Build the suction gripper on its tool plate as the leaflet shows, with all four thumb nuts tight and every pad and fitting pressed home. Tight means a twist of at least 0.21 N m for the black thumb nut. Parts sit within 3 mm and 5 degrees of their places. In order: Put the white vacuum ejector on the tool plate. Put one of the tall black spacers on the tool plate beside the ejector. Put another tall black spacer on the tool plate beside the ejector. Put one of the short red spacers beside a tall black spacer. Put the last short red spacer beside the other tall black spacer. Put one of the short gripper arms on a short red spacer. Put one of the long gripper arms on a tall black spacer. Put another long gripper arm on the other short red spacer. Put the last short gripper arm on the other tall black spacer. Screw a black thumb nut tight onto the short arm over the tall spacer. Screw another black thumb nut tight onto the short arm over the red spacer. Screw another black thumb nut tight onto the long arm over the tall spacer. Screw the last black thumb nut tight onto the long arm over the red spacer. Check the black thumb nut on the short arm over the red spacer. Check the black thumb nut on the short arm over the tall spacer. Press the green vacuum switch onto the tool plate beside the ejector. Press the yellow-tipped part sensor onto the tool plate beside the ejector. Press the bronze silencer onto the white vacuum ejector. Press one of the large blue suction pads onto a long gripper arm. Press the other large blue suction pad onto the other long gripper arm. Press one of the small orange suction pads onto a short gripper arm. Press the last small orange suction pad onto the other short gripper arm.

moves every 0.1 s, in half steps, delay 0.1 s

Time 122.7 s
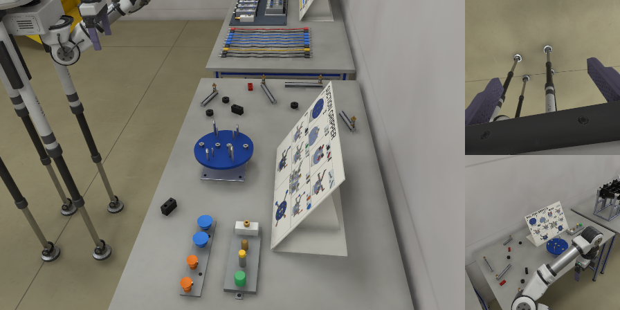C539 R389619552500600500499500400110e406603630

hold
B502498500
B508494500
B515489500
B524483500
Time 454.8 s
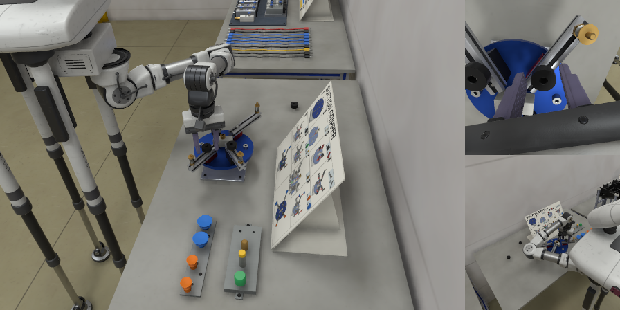C539 R474674474500600499403500478043e483642560

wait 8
R500500500500500500493
hold
hold
R500500500500500500504
R500500500500500500504
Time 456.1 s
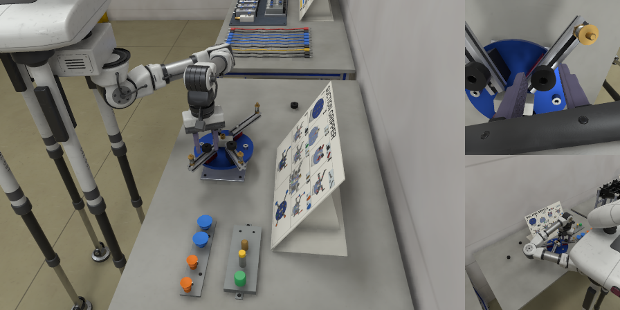C539 R473674474500600499403500477037e483642560

R500500500500500500504
hold
hold
R500500500500500500493
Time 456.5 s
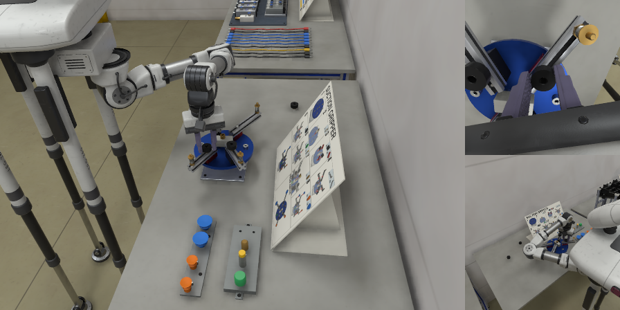C539 R473674474500600499403500477030e483642560

hold
R500500502500500498493
hold
hold
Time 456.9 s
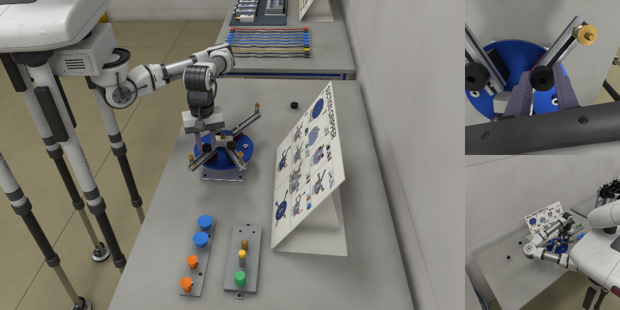C539 R473674474501600499403500477027e483642560

R500500502500500500504
R500500500
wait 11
R500500500500500500515
hold
hold
hold
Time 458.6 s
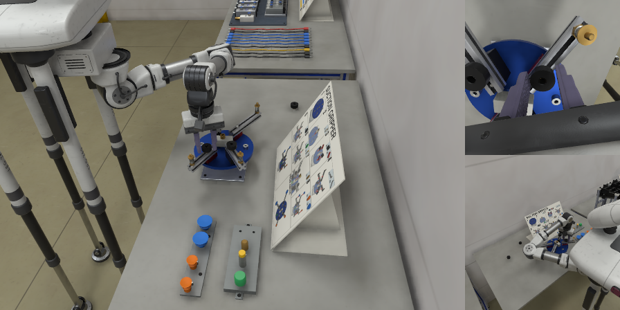C539 R473674474501600499403500477041e483642560

hold
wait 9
R500500500500488500500
R500500500500464500500
R500500500500444500500
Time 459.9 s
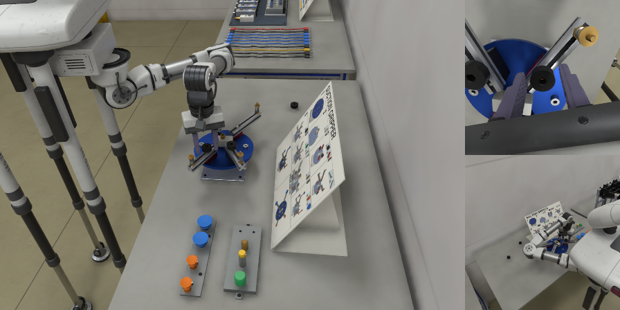C539 R473674474501600499406500467042e482641561

R500500500500436500500
R500500500500436500500
R500500500498436500500
R500500500498436500500
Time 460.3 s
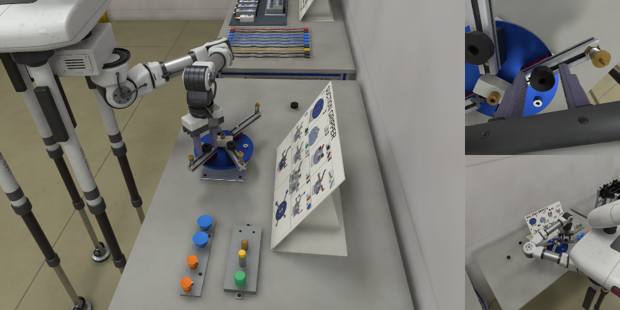C539 R473674474501600499426500433042e482637562

R500500500500434502500
R500500500500434502500
R500500500500436500500
R500500500500436500500
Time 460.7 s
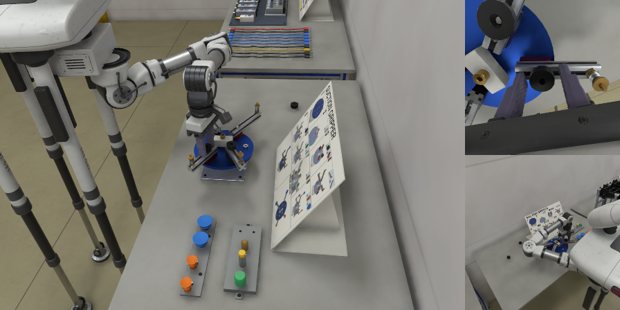C539 R473674474501600499465500406042e481633563

R500498500500436500500
R500500500498436500500
R500500500498436500500
R500500502500436500500
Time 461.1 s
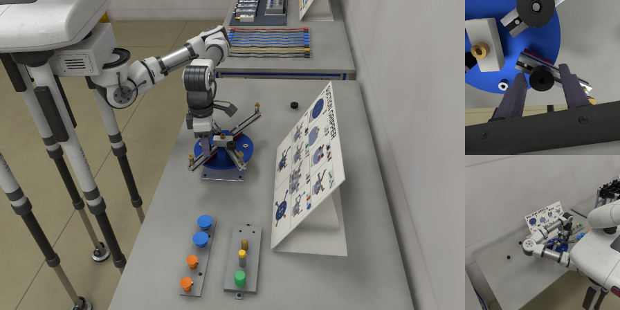C539 R473674474501600499510499401042e479628564

R500500500500434500500
R500500500500434500500
R500500500498436500500
R500500500498436500500
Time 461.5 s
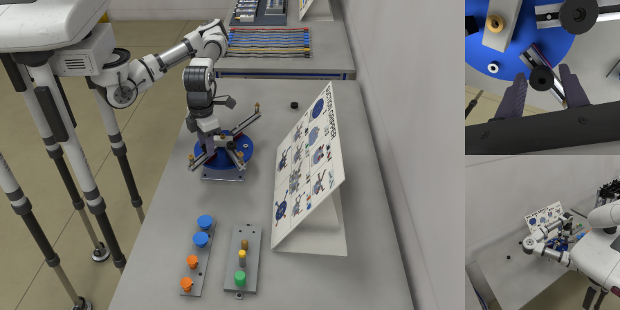C539 R473674474501600500554499416042e478623564

R498500500500436500500
R498500500500436502500
R500500500500436500500
R502500500500436500500
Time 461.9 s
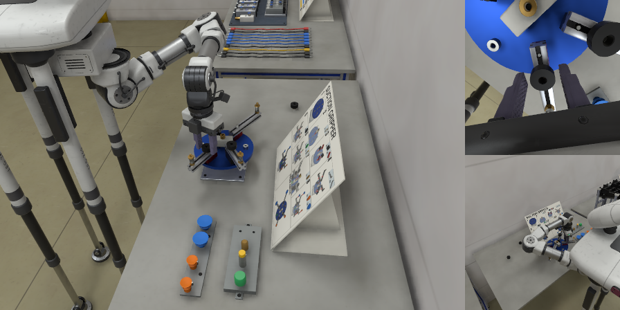C539 R473674474501600500589499454042e475616565

R500498500498436500500
R500498500498434500500
R500500500500434500500
R500500500500436500500
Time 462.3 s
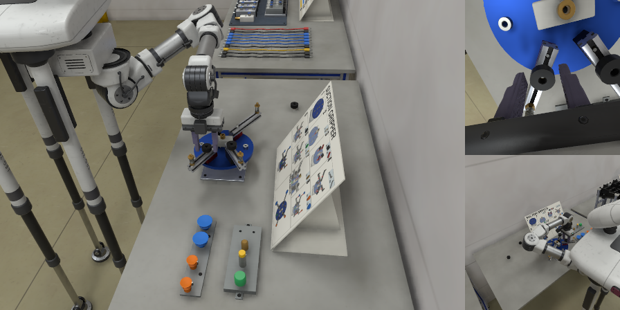C539 R473674474501600500600499493042e473612565

R502500500500448500500
R500500500500472500500
hold
R500500500
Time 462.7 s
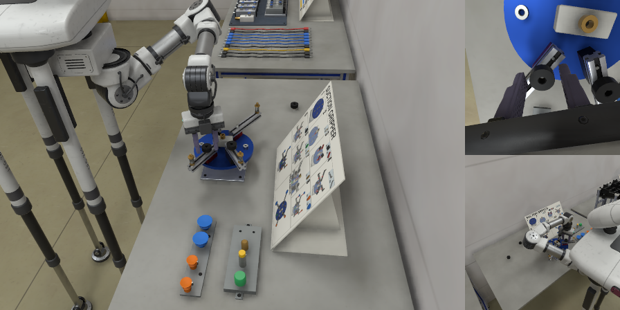C539 R473674474500600500597499523042e471607564

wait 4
R500500500500500500493
hold
hold
hold
R500500500500500500493
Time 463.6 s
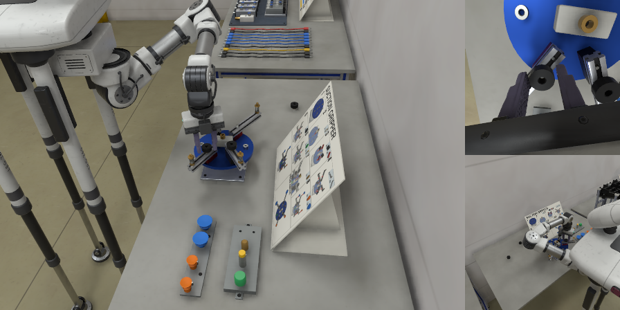C539 R473674474501600500597499523035e471607564

hold
R500500500500500500493
hold
R502500500500500500493
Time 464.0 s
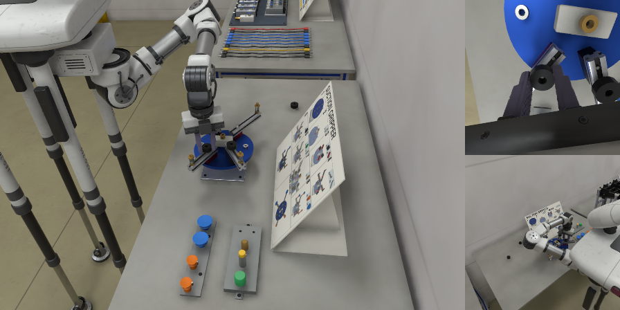C539 R473674474500600500597499522028e471607564

R502500500500500500504
hold
R500500500
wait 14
R500500500500506500500
R500500500500518500500
R500500500500528500500
R500500500500532500500
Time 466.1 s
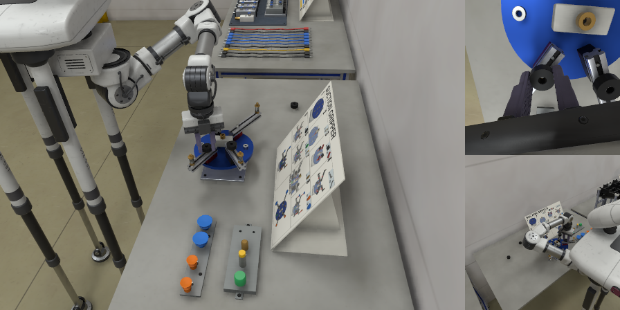C539 R473674474500600500599499512027e472608564

R500500500500532500500
R500500500500532500500
R500500500500532500500
R500500500500532500500
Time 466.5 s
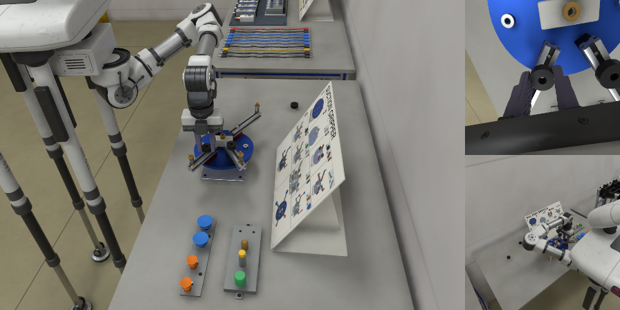C539 R473674474501600500599499489027e473611564

R500500500500532500500
R500500500500532500500
R500500500500532500500
R500500500500532500500
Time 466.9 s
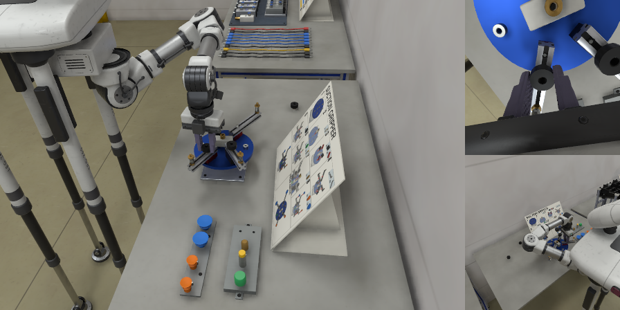C539 R473674474501600500595499469027e474614565

R500500500500534500500
R502500500500534500500
R502500500500532500500
R502500500500532500500
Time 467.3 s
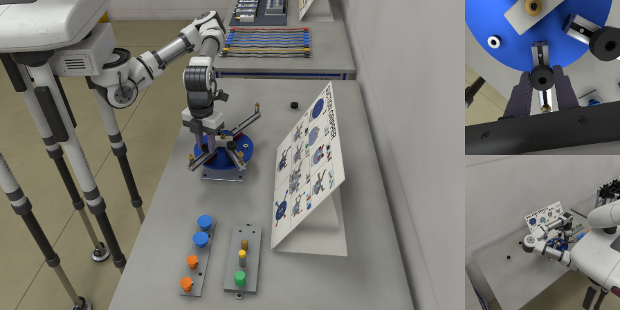C539 R473674474501600500583500445027e476617565

R500500500500532500500
R500500500500532500500
R500500500500526500500
hold
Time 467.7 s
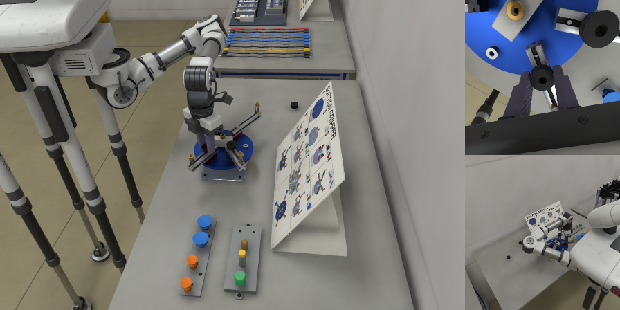C539 R473674474501600500570499428027e477620565

R500500500500504500500
hold
hold
R500500500500514500500
R500500500501544498500
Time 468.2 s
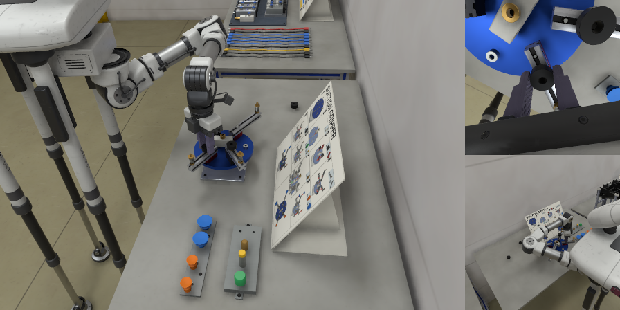C539 R473674474501600500568499427027e477620565

R500500500501568498500
R500500500500576500500
R500500500500576500500
R500500500500578500500
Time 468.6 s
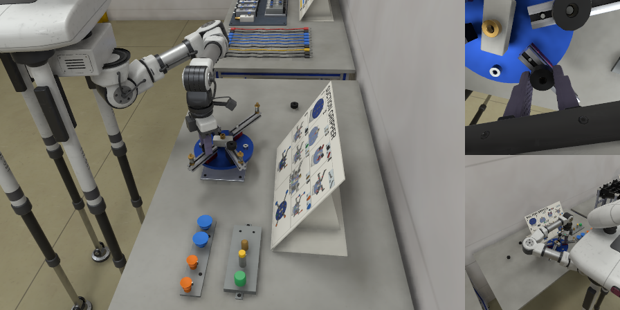C539 R473674474501600500527499404027e479626564

R500500500500578500500
R500500500500578500500
R500500502500578500500
R500500500500578498500
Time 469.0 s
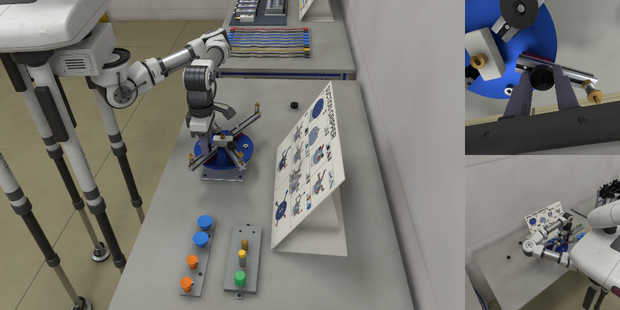C539 R473674474501600499479499402027e480631563

R500500500500578498500
R500500500500578498500
R500500500500578500500
R500500500502578500500
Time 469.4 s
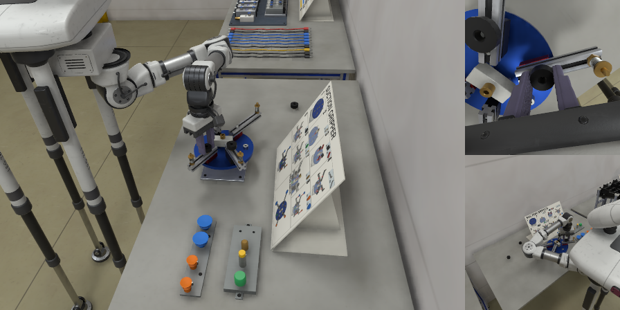C539 R473674474501600499426500433027e482638562

R500500500502578500500
R500500500500564500500
R500500500500534500500
hold
